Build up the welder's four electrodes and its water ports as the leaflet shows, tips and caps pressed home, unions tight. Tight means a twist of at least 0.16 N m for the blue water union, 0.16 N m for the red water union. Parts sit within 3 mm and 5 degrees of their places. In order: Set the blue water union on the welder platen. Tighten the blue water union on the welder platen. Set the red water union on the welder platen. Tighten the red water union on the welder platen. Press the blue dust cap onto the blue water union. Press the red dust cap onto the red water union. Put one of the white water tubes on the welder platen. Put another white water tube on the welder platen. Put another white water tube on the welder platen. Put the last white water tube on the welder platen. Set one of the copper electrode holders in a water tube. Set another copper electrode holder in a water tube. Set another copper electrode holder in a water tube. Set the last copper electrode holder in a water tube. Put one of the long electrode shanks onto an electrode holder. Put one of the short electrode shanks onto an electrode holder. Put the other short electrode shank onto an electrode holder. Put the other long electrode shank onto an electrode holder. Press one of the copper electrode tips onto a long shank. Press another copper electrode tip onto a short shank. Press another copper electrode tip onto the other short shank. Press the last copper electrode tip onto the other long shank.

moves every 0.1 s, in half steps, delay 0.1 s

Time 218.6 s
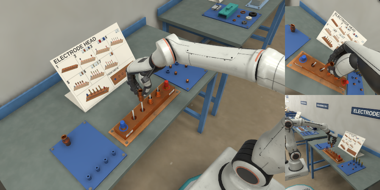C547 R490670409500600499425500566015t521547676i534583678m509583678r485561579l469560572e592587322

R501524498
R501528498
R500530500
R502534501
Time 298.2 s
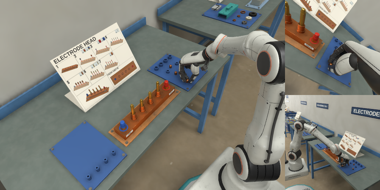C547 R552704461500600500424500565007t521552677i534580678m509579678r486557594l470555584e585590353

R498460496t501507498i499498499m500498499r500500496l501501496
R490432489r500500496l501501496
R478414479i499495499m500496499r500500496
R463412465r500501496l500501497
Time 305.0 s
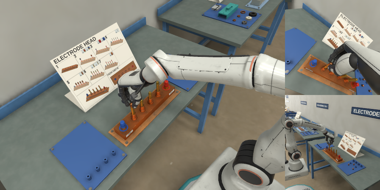C547 R481675398498600498426500568008t521553676i535584678m508580676r486561580l469559572e593587323

R507460507t500491500i499507500m501509501r500496505
R530464535500498500500t500493500i499504500m501506501r500497509l501498509
R552482565i500499500r500500506l501499506
R563494581500496500500r500500504
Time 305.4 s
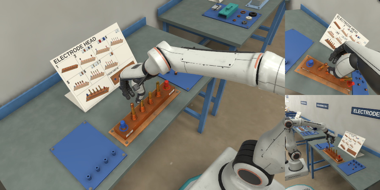C547 R485669403498600498426500568024t521544676i534590678m509588678r486557587l469556579e594587322

R567496586501496498500r500500503l500500502
R569500585501496498500r500500503l500500503
R568502584501496498500m500501500
R568504584r500500503
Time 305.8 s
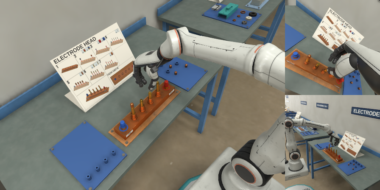C547 R499669421498600497424500565023t521544676i534588678m509588678r486558591l469556583e590587323

R568506584504496498500l501499501
R567508582504494498500
R568508584
R566510583501496498500
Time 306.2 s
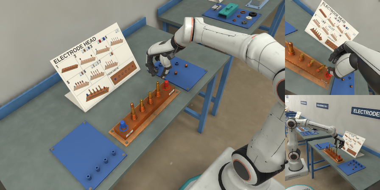C547 R513670440499600498422500562024t521544676i534588678m509589678r486557594l470555585e585586330

R565512581501494498500
R567514582501496498500
R566516583503496499500
R566518583503496499500
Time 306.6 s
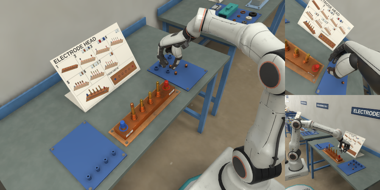C547 R527673458499600498420500559024t521544676i534588678m509589678r486557594l470555585e582588343

R565522581501496498500
R565526581502496497500
R561530576504496498500
R561536576503496499500
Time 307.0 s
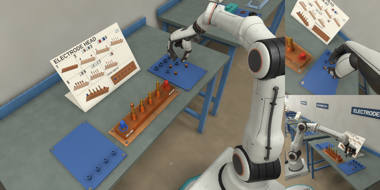C547 R541678476500600499417501556024t521544676i534588678m509589678r486557594l470555585e582592360

R559546572
R549560561503498499500
R539566548503498499500
R522558525
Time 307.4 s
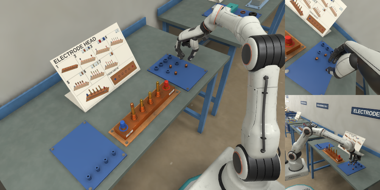C547 R552690491500600499416500554024t521544676i534588678m509589678r486557594l470555585e585600376

R509544508503500499500
R499522497
hold
hold
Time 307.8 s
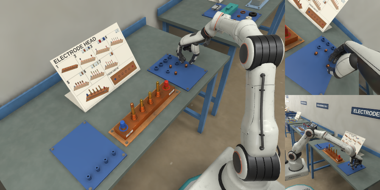C547 R555698493500600499416500554024t521544676i534588678m509589678r486557594l470555585e586604381

hold
hold
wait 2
R499496497
hold
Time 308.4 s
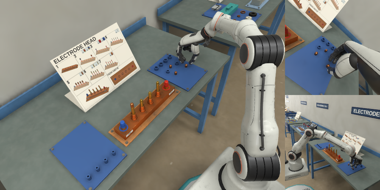C547 R554698493500600500416500554024t521544676i534588678m509589678r486557594l470555585e586604381

hold
R499498497
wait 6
R501508498
R504518498
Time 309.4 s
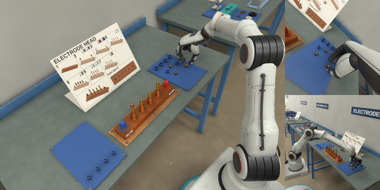C547 R554698493500600500416500554024t521544676i534588678m509589678r486557594l470555585e586603381

R502526497
R501524498
R499518497
R501510498
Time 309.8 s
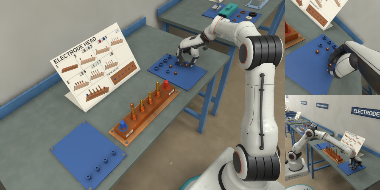C547 R555704493500600500416500554024t521544676i534588678m509589678r486557594l470555585e586605382

R499504497
hold
hold
hold
hold
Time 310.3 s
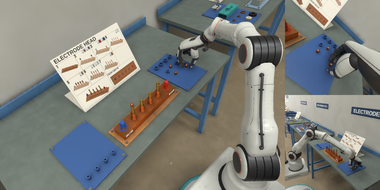C547 R554705493500600500416500554024t521544676i534588678m509589678r486557594l470555585e586605383

Rt500503500i500495500m500495500
hold
R500496496t500503500i500495500m500495500
Rt500503501i500495500m500495500
Ri500495500m500495500
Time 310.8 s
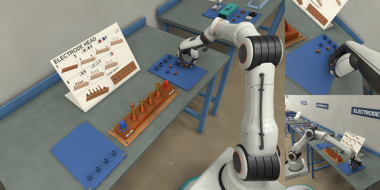C547 R554705493500600500416500554016t522547676i534583678m509584678r486557594l470555585e586605383

R501498498t500504500i500495500m500495500
Rt500506500i500495500m500495500
Rt500503500i500495500m500495500
Rt500502499i499499499m500499499
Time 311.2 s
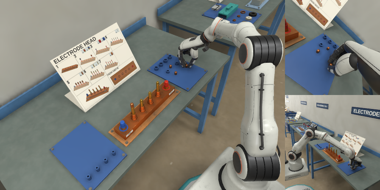C547 R555704493500600500416500554007t522550677i534578679m509579679r486557594l470555585e586605382

Rt500506498i499498499m500498498r499500498l500500498
Rt500509497m500497498r499500496l501500496
Ri499497499
R499484497i499495498m499496498r500500496l501501496
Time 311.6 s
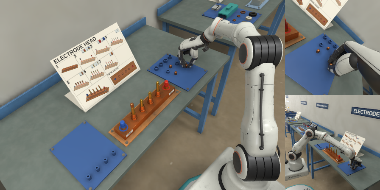C547 R555705493500600500416500554006t522551677i534578678m509579678r486557591l470555582e586605382

R499462494r500500496l501501496
R491436485r500501496
R480416471500502500500i499496499r500501496l500501497
R466412456500504500500t501508498r500501496l500501497
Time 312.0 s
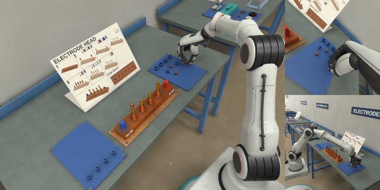C547 R553695491500600500416500554006t521551677i534577678m508578678r486557586l470556578e586603380

R456420442
R449434431498502499500r500501496l500501497
R443444425498504499500
R441454424500504500500
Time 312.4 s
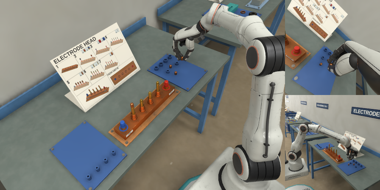C547 R543679478500600500417500556005t522551677i534577678m508578678r486558582l469558574e583594365

R437460419499504502500m500496499r499502498l500501499
R437466416497504501500
R438474417497504501500
R435478415
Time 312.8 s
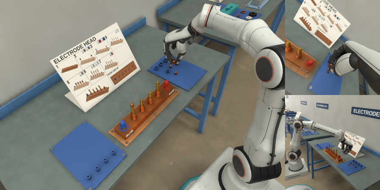C547 R530671461500600500420500559005t522551677i534577678m509578678r485560580l469559573e582589348

R437480416500504500500
R437484416
R436488413497504501500
R435492415497504501500
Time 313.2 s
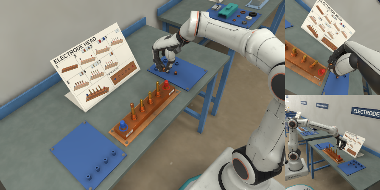C547 R516668443501600501421500562005t522551677i534577678m509578678r485560580l469559573e584586333

R435494415499504502500
R435498415
R435502415499502502500
R437510419
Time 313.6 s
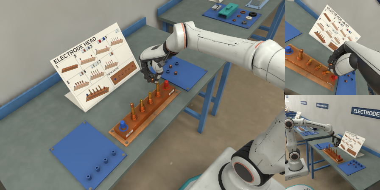C547 R502667425501600501423500564005t522551677i534577678m509578678r485560580l469559573e589586324

R439518420497502501500
R454524438496502502500
R474530465
R491526488499500502500
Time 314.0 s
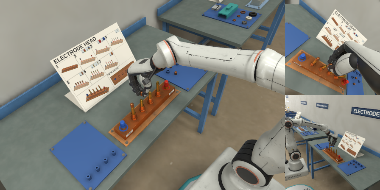C547 R491672409501600500424500565005t522551677i534577678m509578678r485560580l469559573e592587322

R499514497
Rt499507498r500501499
hold
hold
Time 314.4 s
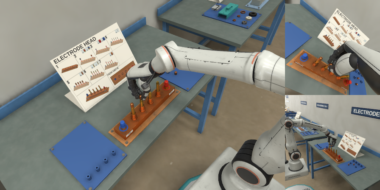C547 R490675409500600500424500565005t522551677i534577678m509578678r486560579l469559572e592587322

hold
hold
R503500502
hold
hold
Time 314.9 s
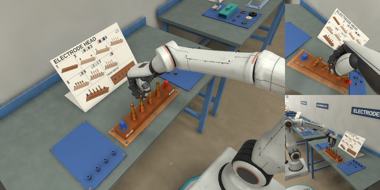C547 R490675409500600500424500565005t521551677i534577678m509578678r486561579l469559572e592587322

hold
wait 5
R499508502499500497500
R498516503501500494500
R498516503
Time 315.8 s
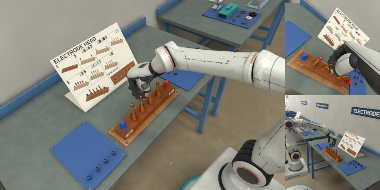C547 R490676409502600500424501565005t521551677i534577678m509578678r486561579l469559572e591587323

R500510500
R503508499
R503508499
R502506501
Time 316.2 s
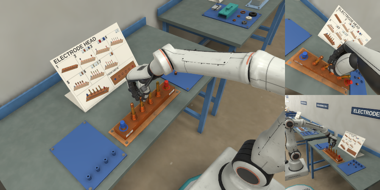C547 R490678409503600501424502565005t521551677i534577678m509578678r486561579l469559572e590586324

hold
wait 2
R503512499t501513496i498493497m500493496r500500501l501500501
R503518499t502521493i497490496m500490495
R503522499t502524492i497489496m499489495
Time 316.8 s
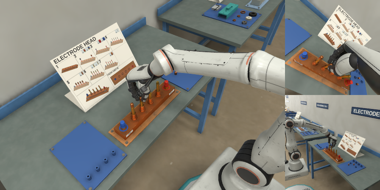C547 R490679409503600501424501565005t521551677i534576678m509578678r486561579l469559572e590586324

R502524501
R502526501r500501499l500500499
R503524499
hold
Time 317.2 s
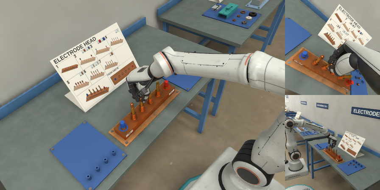C547 R490681410502600501424501565003t521552676i533575678m508577677r486561580l469559573e590586325

R503520499
R502504501
R503494499
R503490499
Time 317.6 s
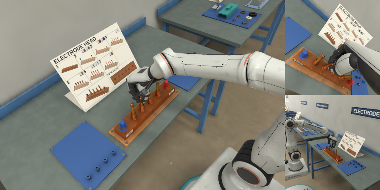C547 R490682409503600501424501565002t521552676i533575678m508577677r486561580l469559572e590586325

R502488501t502519493i498492496m500490495
R502488501
R502494501t501518494i498491496
Ri498489496
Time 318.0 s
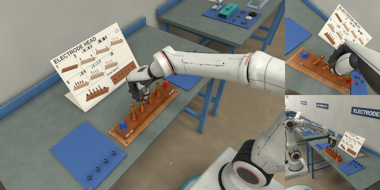C547 R490680409503600501424502565002t522554676i534577678m508577678r486561580l469559572e590587324

hold
hold
Rt500519493m500490495
hold
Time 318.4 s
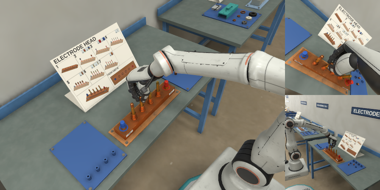C547 R490680409503600501424502565002t523553676i534576678m508577677r486561580l469559572e590586324

R500500500500502500500t500510497i498495498m500495498
R500502500t500499500i500499500m499500500
R503504499500502500500i500501500m500501500
R503502499500504500500t500499500i500501500m500502500
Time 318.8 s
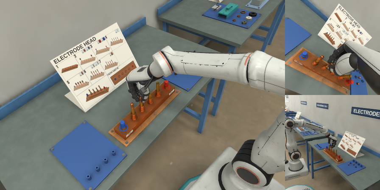C547 R490681410503600501425502566004t523552676i535577678m507578678r486561580l469559572e590586324

Rt500499500i500502500m500502500
R500498500500502500500t500498500i500503500m500503500
R502486501500502500500t499491500i501512500m500510500r500497504l501498504
R503464499500502500500t499491500i499510500m501509500r500496505
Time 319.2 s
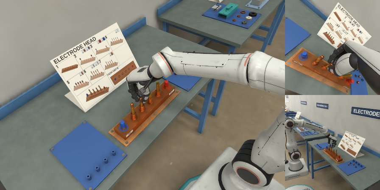C547 R490681409503600500427502568010t523550677i535580678m507581678r486561580l469559572e590586324

R514452516500506500500t499494500i499507500r500497510l501497508
R534452544500512500500t499500500l500499505
R552464572500520500500t500502500m501500500r500499505l500500505
R561478585499526502500r500500503l501500502
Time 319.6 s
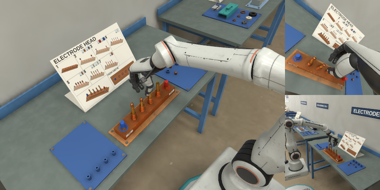C547 R494671416503600500431501573025t521543677i534589678m508589678r486557590l469556580e591587323

R563492588500528500500r500500503l501500502
R564498591501532498500r500500503l501500502
R565504589501536498500l500500502
R565510589503536499500
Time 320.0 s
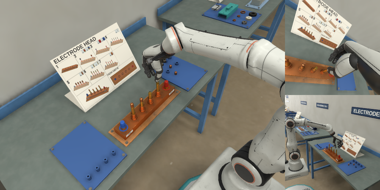C547 R507669435502600499449502586023t521544677i534589678m509589678r486557593l470556583e587586326

R563514588503536499500l500499501
R561518585503538499500
R562524586503538499500
R561530585503536499500
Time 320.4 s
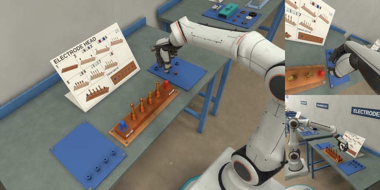C547 R521673454500600498475502597023t521544677i534589678m509589678r486557594l469555584e582587334

R560542582504534498500
R556552577504532498500
R548564567506530499500
R538576552506524499500
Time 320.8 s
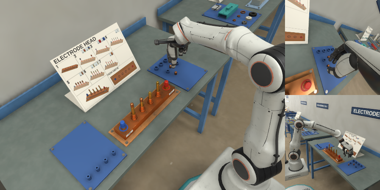C547 R533682472500600498500502600023t521544677i534589678m509589678r486557594l469555584e578589347

R524576534503518499500
R510562514503510499500
R503538502504504498500
R499516497503502499500
